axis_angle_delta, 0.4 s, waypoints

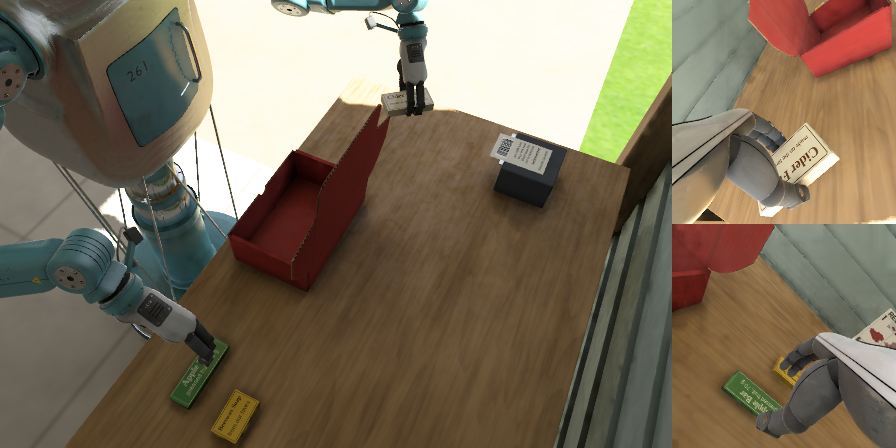R 413 -372 882, -1 0 -100, 100 -2 -1, 66, tips 15 7 124, 21 87 125, 4 87 125. L 519 343 857, 0 1 -100, -61 79 1, 53, tips 15 -11 124, 21 -79 126, 4 -79 126. Base. Camera 784 -575 1689, -26 52 -81, 90 43 0

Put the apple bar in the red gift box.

right position: 0.9 -0.6 -2.1; rotation: -0.41 -0.63 0.66 0.7; gripper: 6.5; thumb: 0.0 0.0 0.0; index: 0.0 0.0 0.0; middle: 0.0 0.0 0.0
left position: -3.3 -8.9 4.0; rotation: -0.01 0.01 -1.00 15.6; gripper: 3.8; thumb: 0.1 -1.7 -0.2; index: 0.0 1.1 -0.1; middle: 0.0 0.7 -0.1
